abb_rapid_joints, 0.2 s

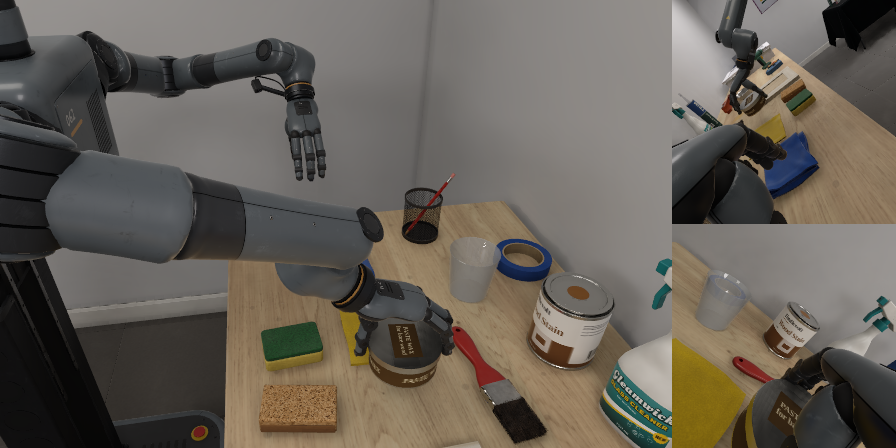R joints 101 87 -120 109 -130 29 -108, 574 -297 95, 15 -1 -99, 99 0 15, 96, tips 17 -17 120, 29 101 125, 6 104 125, -17 101 122. L joints 22 65 -15 121 103 -76 -42, 474 182 151, -1 -10 -99, -8 99 -10, 96, tips 17 13 122, 29 -105 124, 6 -107 125, -18 -107 121. Torso joints 729. Camera 392 -789 642, 14 82 -55, 99 -16 0
T_ROB_R: MoveAbsJ [100.7,86.9,-120.4,109.1,-130.1,29.1,-107.9], vmax, fine, tool0;
T_ROB_R: g_MoveTo 96.0;
T_ROB_R: Set_thumb [17.0,-17.0,120.2];
T_ROB_R: Set_index [28.5,101.0,124.8];
T_ROB_R: Set_middle [5.6,104.2,125.5];
T_ROB_R: Set_ring [-17.5,101.3,122.1];
T_ROB_L: MoveAbsJ [21.8,64.8,-14.9,120.6,103.2,-75.6,-42.0], vmax, fine, tool0;
T_ROB_L: g_MoveTo 96.0;
T_ROB_L: Set_thumb [16.8,12.5,121.6];
T_ROB_L: Set_index [28.9,-104.8,123.9];
T_ROB_L: Set_middle [5.6,-106.9,124.7];
T_ROB_L: Set_ring [-18.0,-106.9,121.5];
Set_torso [729.3];

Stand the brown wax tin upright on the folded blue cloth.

T_ROB_R: MoveAbsJ [101.4,84.1,-116.4,113.9,-131.4,36.7,-102.6], vmax, fine, tool0;
T_ROB_R: g_MoveTo 88.5;
T_ROB_R: Set_thumb [15.8,-8.3,122.7];
T_ROB_R: Set_index [28.8,89.2,127.1];
T_ROB_R: Set_middle [4.6,96.4,126.1];
T_ROB_R: Set_ring [-18.4,96.8,123.0];
T_ROB_L: MoveAbsJ [21.8,64.8,-14.8,120.6,103.2,-75.6,-42.1], vmax, fine, tool0;
T_ROB_L: Set_thumb [16.9,12.0,122.2];
T_ROB_L: Set_index [29.3,-106.4,123.0];
T_ROB_L: Set_middle [5.6,-107.5,124.3];
T_ROB_L: Set_ring [-17.7,-107.1,121.4];
